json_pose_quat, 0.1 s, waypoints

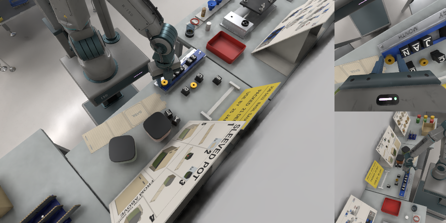R 356 153 50, 1 0 -100, 29 96 0, 37. Camera 676 -112 670, -31 27 -91, 65 76 1
{"arm": {"position": [0.356, 0.153, 0.050], "rotation": [0.003, 0.144, 0.990, 0.001], "gripper": 0.037}}

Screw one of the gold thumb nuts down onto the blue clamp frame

{"arm": {"rotation": [0.002, -0.317, 0.949, 0.002]}}
